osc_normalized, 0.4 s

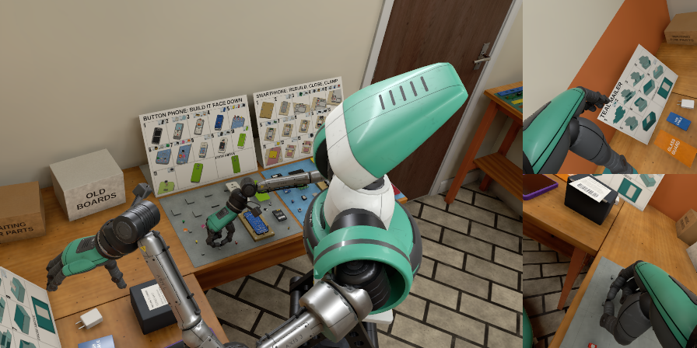R 336 -247 839, -7 16 -98, 86 51 2, 0, tips 18 35 106, 19 54 108, 7 44 65, -10 41 58, -21 40 52. L 530 277 1293, 0 0 -100, -100 0 0, 96, tips 15 12 123, 21 -106 124, 4 -106 125, -13 -107 122, -28 -104 102. Base. Camera 237 854 2098, 0 -76 -64, -99 -9 11

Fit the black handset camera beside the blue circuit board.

[-0.007, -0.017, 0.021, 0.000, 0.000, 0.000, 1.00, 0.000, 0.000, 0.000, 0.000, 0.000, 0.000, 0.000, 0.007, -0.009, -0.005, 0.010, -0.008, -0.003, 0.008, -0.006, 0.000, 0.000, 0.000, 0.000, 0.000, 0.000, -1.00, 0.000, 0.000, 0.000, 0.000, 0.000, 0.000, 0.000, 0.000, 0.000, 0.000, 0.000, 0.000, 0.000, 0.000, 0.000, 0.000, 0.000, 0.000]
